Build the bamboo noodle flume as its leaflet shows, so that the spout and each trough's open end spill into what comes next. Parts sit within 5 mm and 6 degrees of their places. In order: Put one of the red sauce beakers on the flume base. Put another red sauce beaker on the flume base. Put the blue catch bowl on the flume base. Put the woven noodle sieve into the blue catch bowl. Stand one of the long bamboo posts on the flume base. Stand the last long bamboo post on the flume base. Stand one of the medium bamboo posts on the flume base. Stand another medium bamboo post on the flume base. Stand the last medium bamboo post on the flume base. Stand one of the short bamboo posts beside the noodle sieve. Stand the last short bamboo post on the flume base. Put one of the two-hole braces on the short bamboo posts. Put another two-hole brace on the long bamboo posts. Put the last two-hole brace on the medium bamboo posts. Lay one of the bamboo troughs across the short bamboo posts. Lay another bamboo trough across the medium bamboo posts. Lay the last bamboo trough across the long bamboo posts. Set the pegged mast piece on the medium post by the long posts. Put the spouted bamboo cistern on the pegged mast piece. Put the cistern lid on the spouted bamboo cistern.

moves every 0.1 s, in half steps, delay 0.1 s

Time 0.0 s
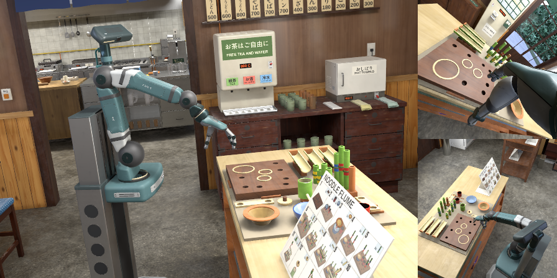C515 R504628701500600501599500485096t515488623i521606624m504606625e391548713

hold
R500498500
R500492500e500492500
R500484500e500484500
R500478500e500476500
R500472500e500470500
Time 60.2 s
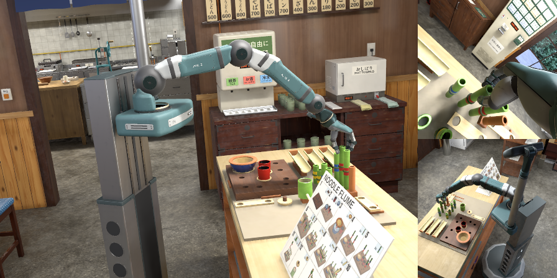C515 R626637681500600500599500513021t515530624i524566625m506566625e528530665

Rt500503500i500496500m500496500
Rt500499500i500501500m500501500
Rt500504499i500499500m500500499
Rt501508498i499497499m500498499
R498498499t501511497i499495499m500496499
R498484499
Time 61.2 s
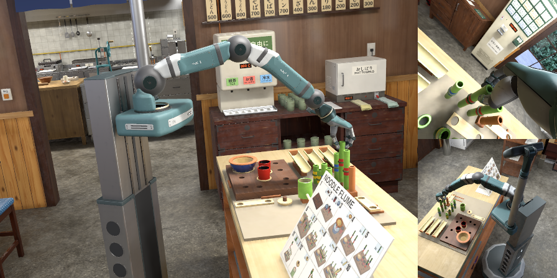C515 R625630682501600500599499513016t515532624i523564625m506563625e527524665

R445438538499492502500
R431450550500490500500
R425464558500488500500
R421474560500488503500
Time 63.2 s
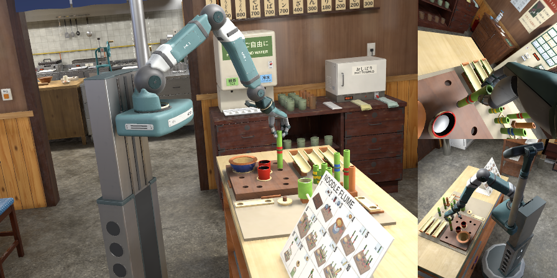C515 R569627722500600500589500546016t515532624i523563625m506563624e507497686

hold
R500500500
R499504502
R499510502
R499512502
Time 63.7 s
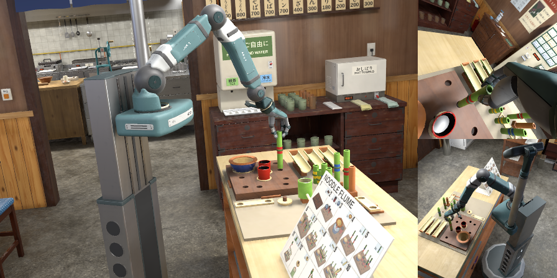C515 R569627722500600500589500546016t515532624i523563625m506563624e507497686

R500514500
R498518499
R497524498
R497526498501500498500
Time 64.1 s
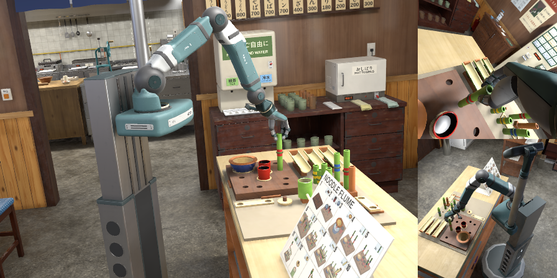C515 R569631722500600500589500546016t515532624i523563625m506563624e508500687

R497524498502500497500
R497516498
hold
hold
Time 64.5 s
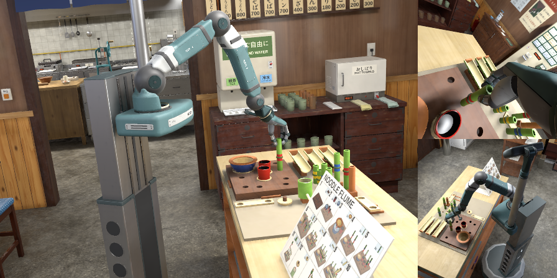C515 R568635722502600501589498546016t515532624i523563625m506563624e510503688

R500500500t500507498i500496499m500497499
Rt500502500i500499500m500499500
Rt500499500i500501500m500501500
Rt500497500i500503500m500503500
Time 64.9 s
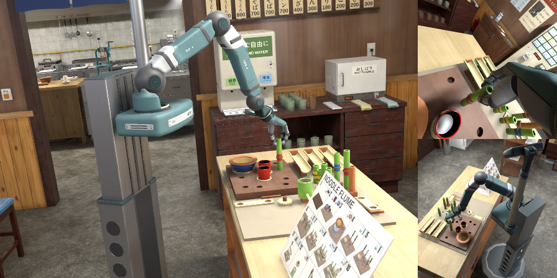C515 R568635722502600501589498546017t515531624i524564625m506563625e510503688

Rt500495500i500505500m500505500
Rt500492500i500507500m500508500
Ri500504500m500505500
R500492500t500496500m500502501
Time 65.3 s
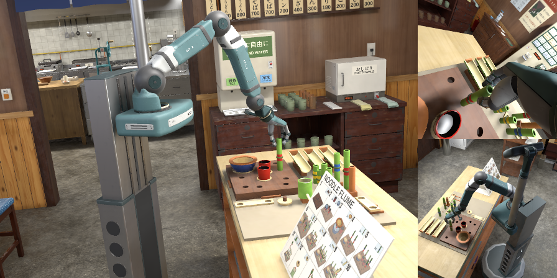C515 R568635722502600501589498546030t515525624i524570625m506570625e510503688

R500474500
R501456498
R506446492500502500500
R518448481500506500500
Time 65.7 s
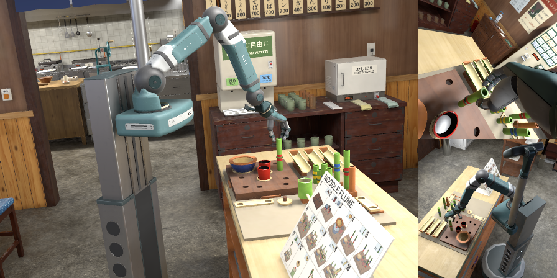C515 R569629722502600501589498545033t515523624i524570625m506570626e508500687

R539458462499510502500
R561466444499514502500
R574478431500518500500
R577486423500520500500t500501500i500499500
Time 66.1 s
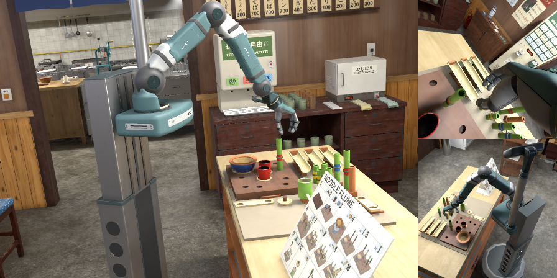C515 R578620713501600500593499537033t515523624i524570625m506570626e507494681

R579492422500518500500
R581494421500518500500
R583496420500518500500
R581500419500516500500
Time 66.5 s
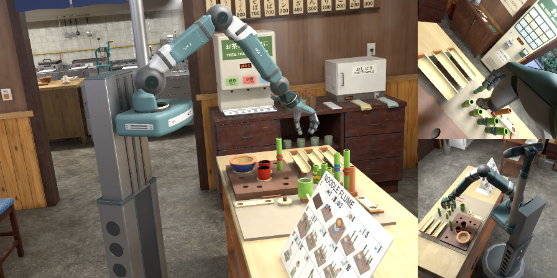C515 R596619697500600500597499524031t515524624i524570625m506570626e513498673

R581504419500516500500
R580506420500514500500
R580512420498514499500
R575518424498512499500
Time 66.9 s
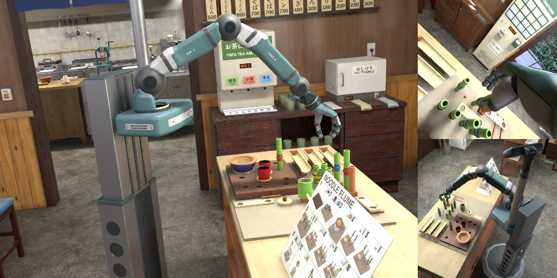C515 R614620680500600500599500512031t515524624i524570625m506570626e520507665

R563528435500510500500
R549532450501508498500
R526528472500504497500
R509518489500502497500
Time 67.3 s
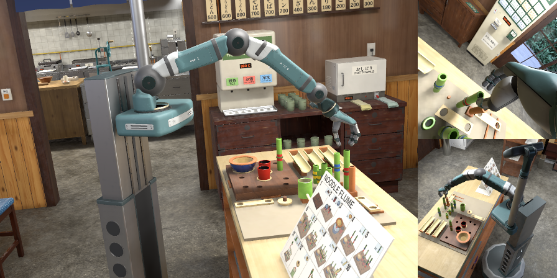C515 R626626668499600500600501505031t515524624i524570625m506570626e526520660

R502508497
hold
hold
hold
R498518499
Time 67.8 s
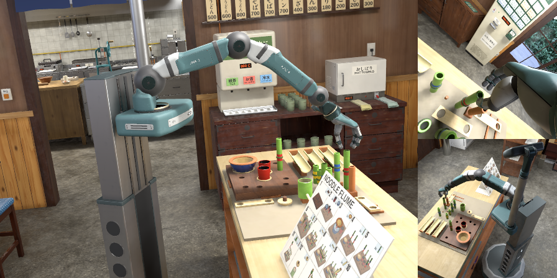C515 R627627668500600500600500505031t515524624i524570625m506570626e527523659

R498536499
R498544499
R500538500t500505500i500496500m500494500
R500524500
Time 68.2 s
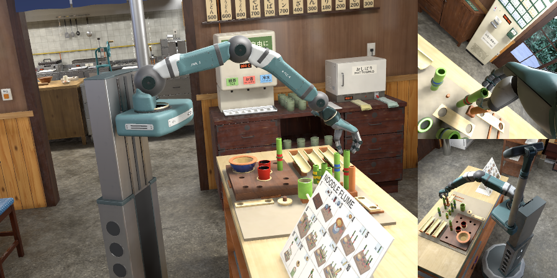C515 R627633667500600500600500505031t515524624i524570625m506570626e528527659

R500510500i500496500m500494500
Rt500504500i500496500m500494500
Rt500504500i500496500m500494500
Rt500504500i500496500m500494500
